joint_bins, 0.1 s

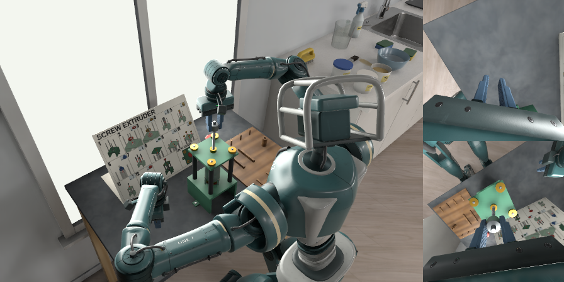R joints 122 1 -84 77 120 -102 -84, 378 69 352, 1 0 -100, 27 96 0, 27. L joints 115 79 -123 124 -92 80 101, 352 340 84, 1 0 -100, 84 -54 1, 22. Torso joints 356. Base. Camera -268 654 1090, 55 -49 -68, -65 -76 2

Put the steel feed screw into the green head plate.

126 129 127 130 127 130 129 0 128 128 128 128 128 128 128 51 128 128 128 128
